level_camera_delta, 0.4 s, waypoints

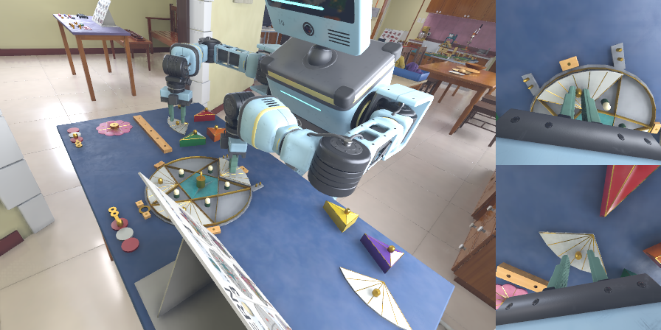R -227 463 910, 0 100 0, 100 0 -10, 34. L 14 459 617, 0 100 0, 16 0 -99, 13. Base. Camera 495, 8 58 81, 99 -14 0

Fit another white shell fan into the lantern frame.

R500512500500500500500 L499508502500500500487 B500500500
